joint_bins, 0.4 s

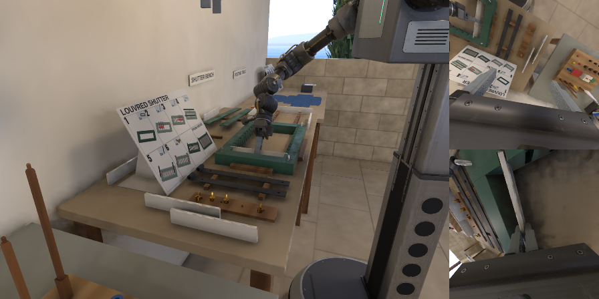R joints 49 29 -90 90 -35 -15 -39, 458 -53 36, 11 56 -82, -16 -80 -57, 7. L joints 131 27 -123 84 -84 37 138, 561 293 523, 0 0 -100, 0 100 0, 110. Torso joints 941. Base. Camera 425 964 446, 15 -92 -37, -99 -16 0

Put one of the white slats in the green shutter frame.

128 127 128 127 128 128 128 48 128 132 122 137 137 126 132 255 128 128 128 128
